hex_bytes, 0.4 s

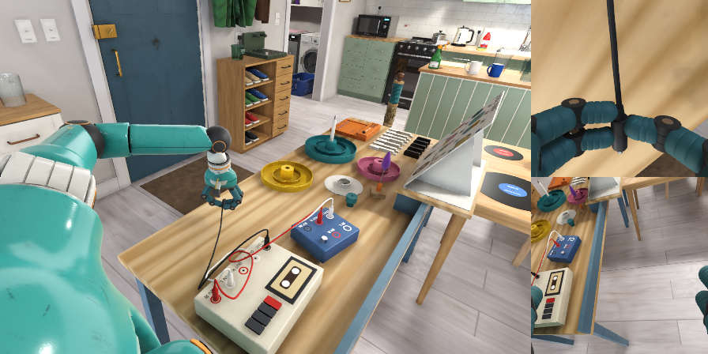R 251 174 35, 34 59 73, 81 22 -55, 126, tips 0 -75 146, 12 74 147, -12 74 147. L -106 554 725, 2 99 12, -100 1 9, 5, tips 0 12 129, 12 -10 130, -12 -11 131. Base. Camera 607, 2 52 85, 100 -4 0

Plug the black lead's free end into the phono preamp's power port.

8008008008008008000008008008008008008008008008007F6668645956A695C4FFF800800800800800800800800800800800800
